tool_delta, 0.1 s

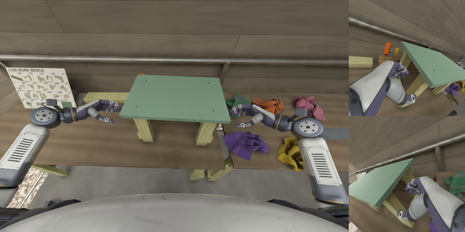R 279 425 321, -88 48 0, -3 -6 100, 61, tips 15 9 124, 21 85 125, 4 86 125, -12 86 122, -28 88 109. L -278 421 343, 87 48 -9, -13 4 -99, 61, tips 15 -9 125, 21 -85 126, 4 -85 125, -13 -85 122, -27 -88 109. Base. Head 0 52. Camera 699, 0 79 62, 100 0 0

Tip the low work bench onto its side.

R505502518495527505501t500500500i500500500m500500500r500500500l500500500 L503493517503528497500t500500500i500500500m500500500r500500500 E499500
